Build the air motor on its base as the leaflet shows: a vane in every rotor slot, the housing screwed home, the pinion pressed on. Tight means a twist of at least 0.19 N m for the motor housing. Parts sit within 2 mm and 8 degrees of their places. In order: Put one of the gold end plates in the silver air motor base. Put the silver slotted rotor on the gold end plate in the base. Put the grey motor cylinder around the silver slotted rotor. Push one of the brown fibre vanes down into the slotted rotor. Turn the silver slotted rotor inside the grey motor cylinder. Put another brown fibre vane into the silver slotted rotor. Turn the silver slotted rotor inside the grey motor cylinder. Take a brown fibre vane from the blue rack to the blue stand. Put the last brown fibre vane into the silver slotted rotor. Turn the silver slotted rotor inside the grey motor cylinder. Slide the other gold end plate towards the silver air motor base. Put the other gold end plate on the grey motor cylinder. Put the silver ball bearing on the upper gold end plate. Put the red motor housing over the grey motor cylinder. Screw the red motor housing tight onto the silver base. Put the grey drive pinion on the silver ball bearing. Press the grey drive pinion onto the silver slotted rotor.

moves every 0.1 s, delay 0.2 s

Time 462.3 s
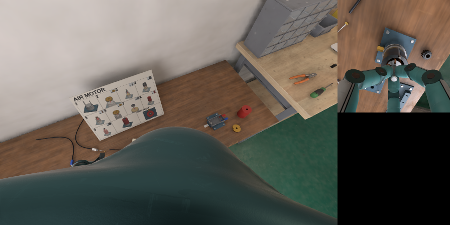C564 R419680257500600500525500403005t500490651i510506651m491505651e486642244

R500500500500507500500
R500500500500507500500
R500500500500507499500
R500500500500506499500
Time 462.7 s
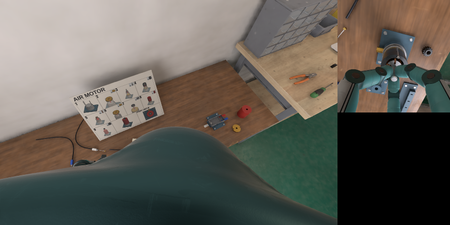C564 R419680257500600500514500401005t500490651i510506651m491505651e484642244

R500500500500506500500
R500500500500506500500
R500500500500505500500
R500500500500504500500
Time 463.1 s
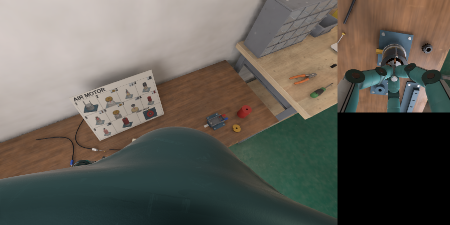C564 R419680257500600500505500400005t500490651i510506651m491505651e483641244

R500500500500503500500
R500500500500502500500
hold
hold
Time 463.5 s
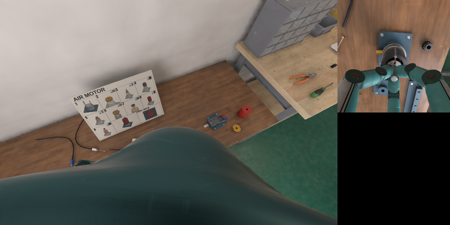C564 R419680257500600500499500400005t500490651i510506651m491505651e482641244

R500500500500499500500
R500500500500497500500
R500500501500496500500
R500500501500496500500i490493493m510493494
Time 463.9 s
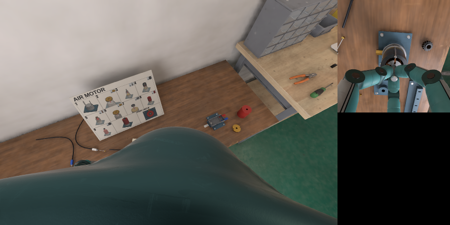C564 R419680257500600500498500400005t500490651i510506651m491505651e482641244

R500500500500496500500i490493493m510493494
R500500500500497500500i490493493m510493494
R500499500500498500500i490493494m510493494
Ri490492494m510493494
